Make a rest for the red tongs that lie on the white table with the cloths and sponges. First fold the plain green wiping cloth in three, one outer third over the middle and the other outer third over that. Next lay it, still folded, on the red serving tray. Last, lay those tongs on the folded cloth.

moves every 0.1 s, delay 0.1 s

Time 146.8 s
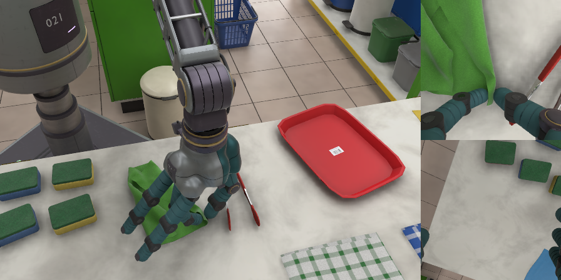C546 R376629325500600500579500561202t500381732i537616735m500616735r463616735e334471402 L496691374498600496586504551006t500518732i537336707m500484735r463336707e457566476

Lt500495500m500505500
Lt500495500m500505500
Lt500494499m500506499
Lt500494498i500501501m500508497
L498498503t500484493i500506505m500523489r500504503
Lt500476488i500510508m500536481r500509507
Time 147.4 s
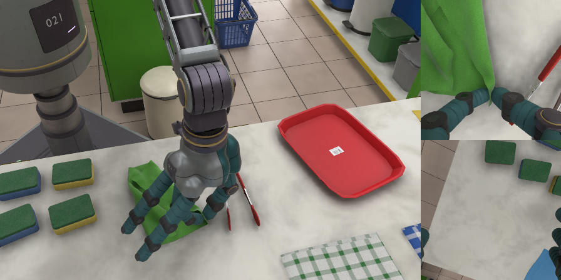C546 R376629325500600500579500561202t500381732i537616735m500616735r463616735e334471402 L496691374498600496586504551000t500515733i537336707m500487736r463336707e457566476

Lt500473486i500510508m500541478r500512510
Li500510508m500540478r500508506
L498497503i500510507r500505504
Li500511507r500505503
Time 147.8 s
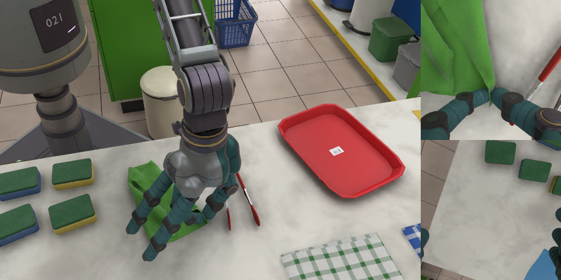C546 R376629325500600500579500561202t500381732i537616735m500616735r463616735e334471402 L496691375498600496586504551000t500514733i537348716m500488735r463352720e457566476

Li500511507r500506504
Li500511507r500505503
Li500511506r500506504
Li500510505
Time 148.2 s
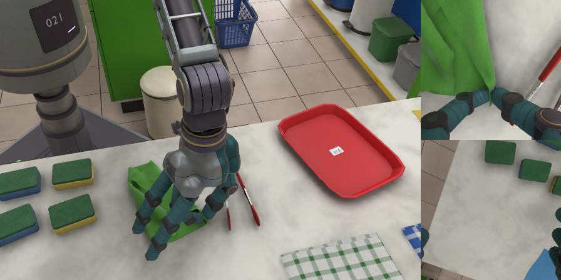C546 R376629325500600500579500561202t500381732i537616735m500616735r463616735e334471402 L496691375498600496586504551000t500514733i537361725m500488735r463358724e457566476

Li500508504r500504502
Li500507503r500501500
L498494502i500505502r500501500
L496488501499501502500r500504502
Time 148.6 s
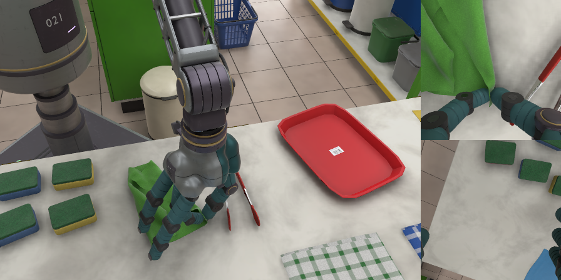C546 R376629325500600500579500561202t500381732i537616735m500616735r463616735e334471402 L496691375498600496586504551000t500514733i537373731m500488735r463364727e457566476

L493484499499502503500r500505502
L491484498499502502500r500505502
L488487497500502501500r500504502
L487489496500502501500r500506502
